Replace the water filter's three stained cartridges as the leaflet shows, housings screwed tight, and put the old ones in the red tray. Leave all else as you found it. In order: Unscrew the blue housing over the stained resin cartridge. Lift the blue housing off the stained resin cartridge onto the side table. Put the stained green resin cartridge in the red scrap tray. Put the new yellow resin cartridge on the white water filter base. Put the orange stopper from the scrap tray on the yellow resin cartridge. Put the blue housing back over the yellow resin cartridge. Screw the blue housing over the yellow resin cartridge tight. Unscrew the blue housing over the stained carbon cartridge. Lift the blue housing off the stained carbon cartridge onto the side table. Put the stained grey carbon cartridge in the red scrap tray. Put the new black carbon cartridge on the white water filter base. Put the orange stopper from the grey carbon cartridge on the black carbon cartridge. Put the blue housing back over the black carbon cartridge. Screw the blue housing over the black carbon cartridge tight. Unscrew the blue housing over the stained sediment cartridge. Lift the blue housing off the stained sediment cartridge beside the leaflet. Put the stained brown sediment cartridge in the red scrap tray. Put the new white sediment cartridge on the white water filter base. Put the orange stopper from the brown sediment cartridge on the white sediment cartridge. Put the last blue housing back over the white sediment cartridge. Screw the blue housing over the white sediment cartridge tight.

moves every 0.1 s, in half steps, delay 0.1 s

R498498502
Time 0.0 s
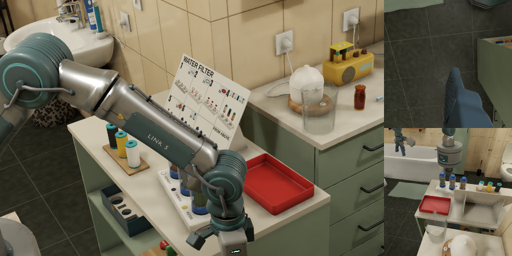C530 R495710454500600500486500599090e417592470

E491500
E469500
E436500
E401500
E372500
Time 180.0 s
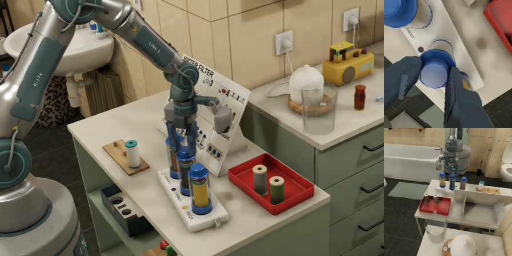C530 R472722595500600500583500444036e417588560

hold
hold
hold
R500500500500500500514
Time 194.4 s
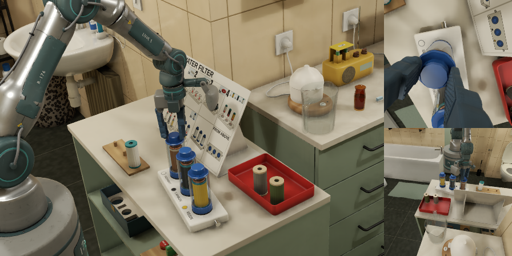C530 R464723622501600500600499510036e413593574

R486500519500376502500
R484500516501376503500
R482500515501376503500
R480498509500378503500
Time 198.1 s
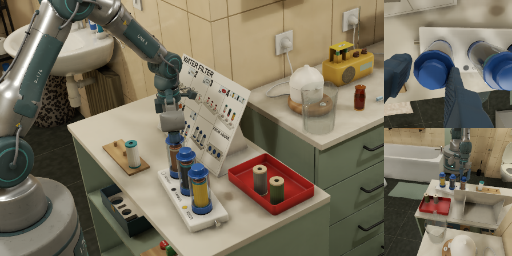C530 R459723616500600500488500401048e410589571

R480496509500626500500
R481496511500626500500
R484496515500624500500
R488496518500624500500
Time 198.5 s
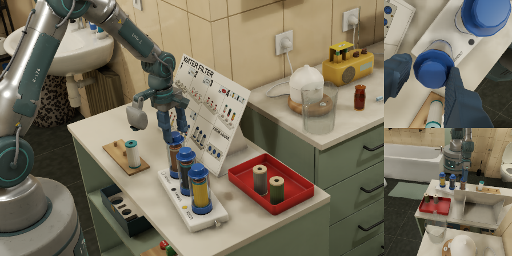C530 R455723618500600500415500447048e408589572

R494498522500624500500
R499498522502624500500
R504498522502624500500
R508496519502624500500
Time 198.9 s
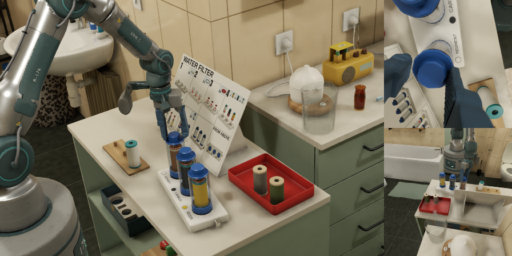C530 R454723623500600500405500532048e409590574

R513496514500624500500
R516494511500624500500
R520496507501626498500
R521498502501626498500
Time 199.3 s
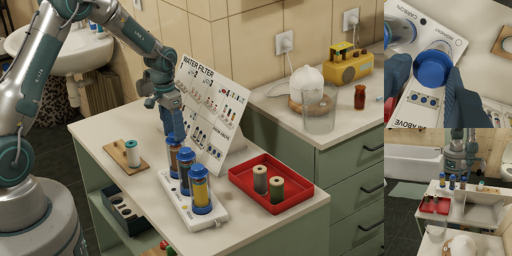C530 R457722626500600499464501593048e410592576

R522500495502624499500
R522500493502624500500
R518498488500612500500
R509498485500592500500
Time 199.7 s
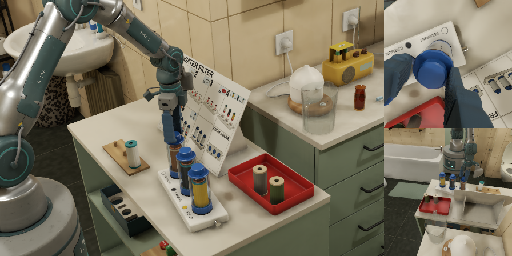C530 R462723626499600500550500587048e413594575

R503498486501560497460
R499496490500528497460
R498496496500506500460
R497498497500500500460
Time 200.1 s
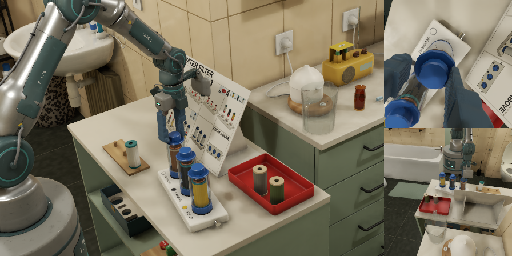C530 R463723624500600500577500563038e413593575

R497498497500498500490
R498498499500498500490
R496498499500480500490
R492496504500446500500
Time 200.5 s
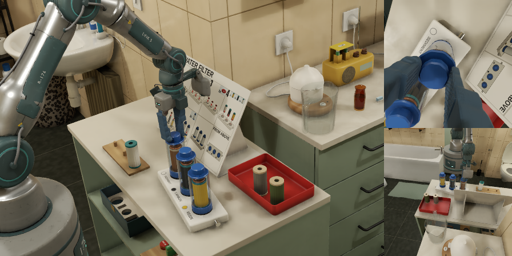C530 R463723624500600500576500564037e413593575

R486496506500410500500
R481496506500388500500
R479496503500380500500
R477496499500376500500
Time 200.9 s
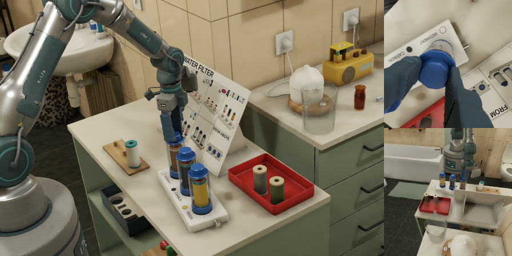C530 R461723626500600500522500598037e411593575

R477494494500376500500
R479494490500376502500
R481494487497376501500
R484494483497376501500
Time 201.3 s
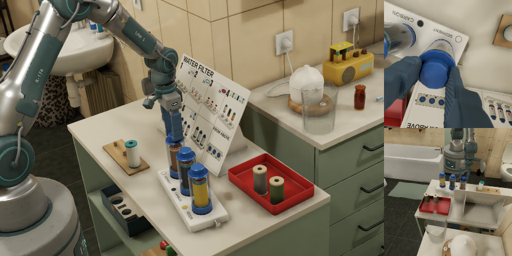C530 R457723625500600500438500579037e409591575

R487492482499376501500
R491492479497376499500
R496492478497376499500
R501494478498376498500
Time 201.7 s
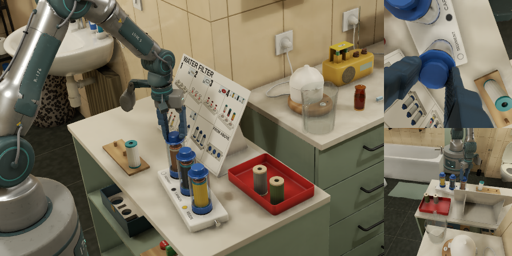C530 R455723621500600501400500502037e409589573

R506494478498376498500
R510492482499374497500
R514492485499374497500
R515492490500376497500
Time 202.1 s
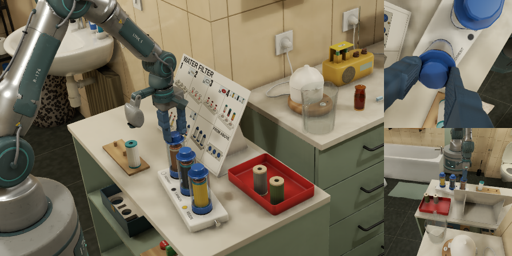C530 R456722618499600500435500424037e410589571

R517492493501376497500
R518492497501376497500
R518494501502386498500
R514494503502408498500
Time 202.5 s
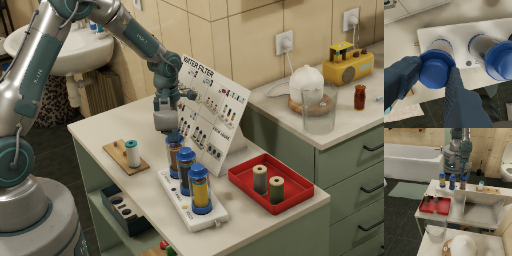C530 R460722617499600499517500401037e412590571

R510494503503440497500
R504494502503472497500
hold
R500494500
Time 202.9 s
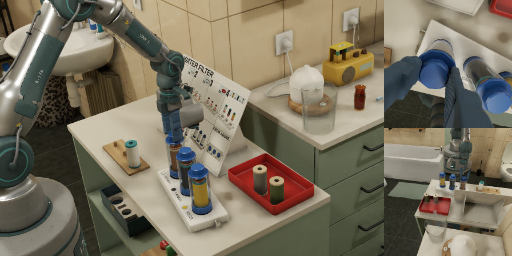C530 R462722617500600500551500414037e412590571

hold
R500494500502500501514
R500494500502500501511
hold
hold
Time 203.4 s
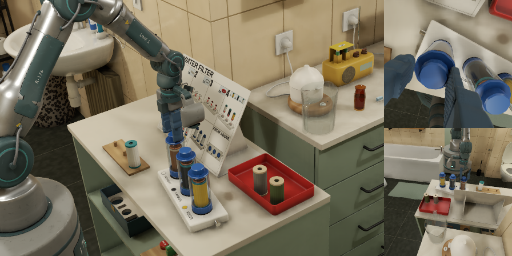C530 R462722617500600500552500414048e412590571

R494498494500522500500
R488500488500556500500
R482500488500590500500
R478498491500612500500
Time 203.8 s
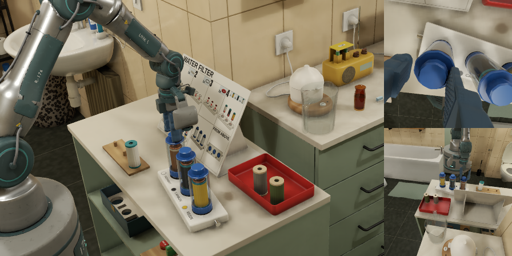C530 R460722616500600500519500402048e411590570

R474496497500622500500
R474496504500624500500
R478496509500624500500
R482498513500624500500
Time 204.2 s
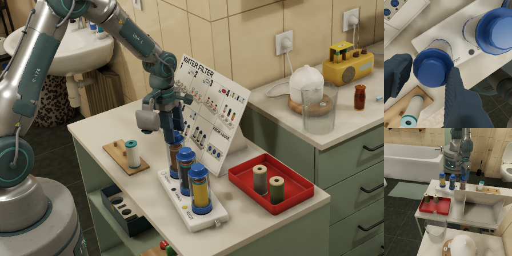C530 R456722617501600500438500422048e409588571

R485498517500624500500
R489498520502626501500
R494496522502626501500
R499496520500624500500
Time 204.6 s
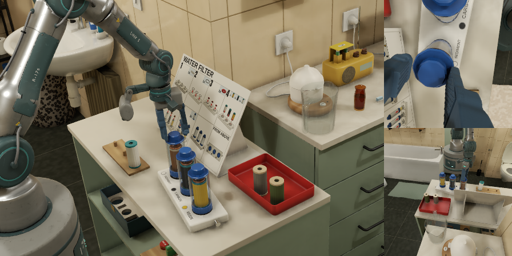C530 R454722621500600500400500499048e408589573

R504496522500624500500
R509498521502624500500
R514498516502624499500
R517496512502624499500
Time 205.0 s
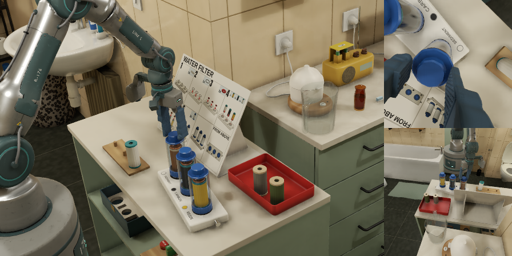C530 R455722625500600499428500569048e409591575

R520494507500624500500
R520496501502624501500
R522498495502626499500
R522498491500626498500
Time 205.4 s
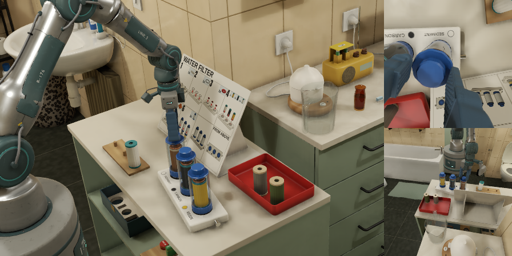C530 R460722627499600500519500598048e412593576

R518498488500612498500
R510498487500590500500
R501498487502560499460
R499496493501528499460
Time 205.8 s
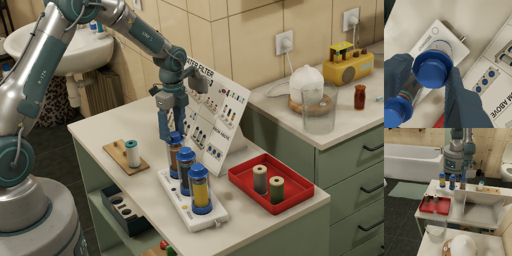C530 R463722625499600500575500566048e413593575

R498496496500506500460
R498498499500500500460
R501498498500500500490
R501498498501500498490
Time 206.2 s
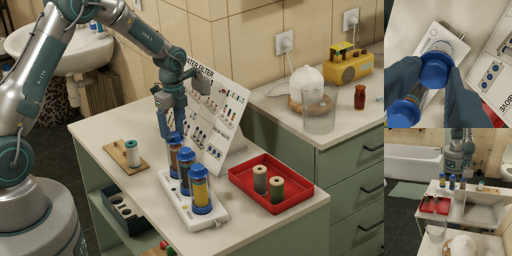C530 R463722624499600500577501563036e413593575

R497498500501478498490
R493498505501444498500
R486498506501410499500
R481498506502388499500
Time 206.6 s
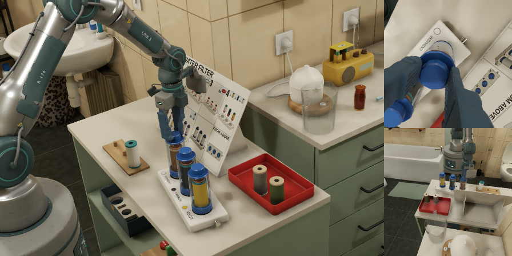C530 R462722625499600500552501586036e412593575

R479498504502378499500
R479498501502376499500
R479500496502376500500
R481498492502374502500
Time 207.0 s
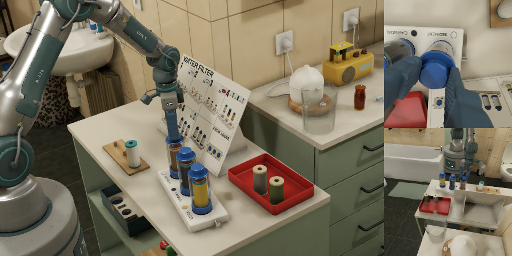C530 R458722625500600499468501595036e410592575

R485498489501374503500
R488498485499376502500
R491496483501376501500
R495496482501376502500
